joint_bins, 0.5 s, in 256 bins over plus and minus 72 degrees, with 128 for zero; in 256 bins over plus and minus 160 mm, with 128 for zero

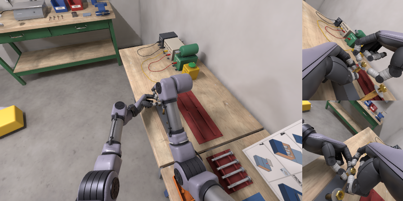R joints 42 -8 85 2 -91 -13, 658 -188 896, 1 -1 -100, 96 29 0, 13, tips 16 27 108, 23 66 109, 5 44 74, -11 40 66, -27 38 59. L joints 51 -19 34 71 -51 -3, 660 -184 870, -24 -96 -16, -97 25 0, 3, tips 15 -38 125, 21 -55 124, 5 -56 125, -12 -43 55, -28 -40 51. Torso joints 350. Base. Head -16 52. Camera 233 -21 1457, 60 -17 -78, -27 -96 0

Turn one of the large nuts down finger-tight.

139 140 112 171 116 81 34 128 128 128 128 128 128 128 128 128 128 128 128 128 128 128 127 128 129 127 128 129 0 128 128 128 128 127 129 128 128 128 128 128 128 128 128 128 128 128 128 128 128 128
